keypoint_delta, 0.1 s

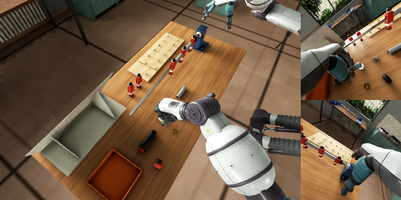R 371 555 870, 0 100 0, -82 0 57, 119, tips 21 -14 152, 30 130 154, 6 130 155. L 86 701 353, -2 100 1, 83 3 -56, 16, tips 22 -39 153, 33 -75 154, 9 -75 154. Camera 1619, 1 84 54, 100 -1 0

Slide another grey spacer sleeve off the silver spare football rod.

R500500500 L550504546489499508514501491t503479492i498511496m499511496
